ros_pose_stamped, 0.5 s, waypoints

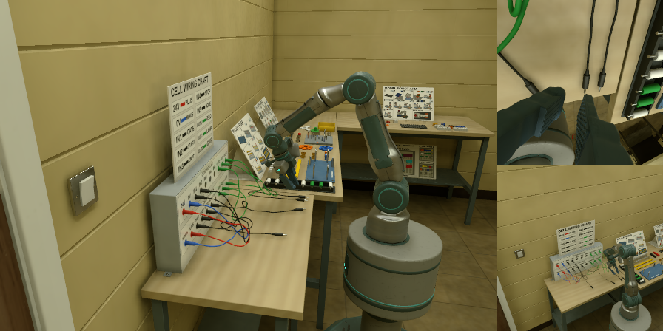R 419 -102 100, -31 -31 -90, -15 -92 37, 19. Base. Camera 124 1365 716, 30 -89 -34, -95 -32 0
pose: {position: {x: 0.4188, y: -0.1024, z: 0.1002}, orientation: {x: 0.969, y: -0.104, z: -0.140, w: 0.174}}
gripper: {position: 0.0194}
base: {forward: 0.0000, left: 0.0000, turn_left: 0.000}

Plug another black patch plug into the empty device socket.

pose: {position: {x: 0.4001, y: -0.1393, z: 0.0456}, orientation: {x: 0.973, y: -0.016, z: -0.123, w: 0.193}}
base: {forward: -0.0001, left: 0.0000, turn_left: 0.000}
